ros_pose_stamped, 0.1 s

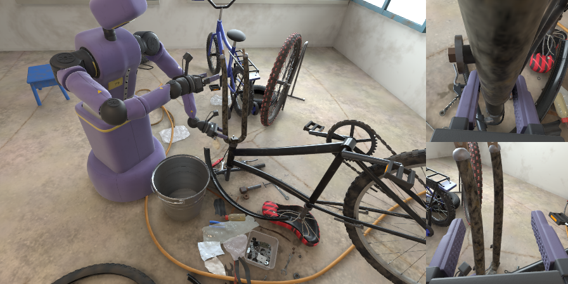R 411 231 707, 18 98 -2, 94 -17 30, 68. L 440 337 345, 81 48 -35, 52 -86 1, 31. Camera 941 -456 1158, -43 59 -68, 79 61 3
right_pose: {position: {x: 0.4106, y: 0.2307, z: 0.7071}, orientation: {x: -0.473, y: -0.536, z: -0.600, w: 0.360}}
right_gripper: {position: 0.0680}
left_pose: {position: {x: 0.4402, y: 0.3366, z: 0.3446}, orientation: {x: -0.790, y: -0.223, z: -0.552, w: 0.150}}
left_gripper: {position: 0.0314}

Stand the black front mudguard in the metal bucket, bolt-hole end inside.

right_pose: {position: {x: 0.3895, y: 0.2597, z: 0.6934}, orientation: {x: -0.544, y: -0.480, z: -0.557, w: 0.405}}
left_pose: {position: {x: 0.4422, y: 0.3328, z: 0.3439}, orientation: {x: -0.791, y: -0.218, z: -0.551, w: 0.153}}
left_gripper: {position: 0.0000}
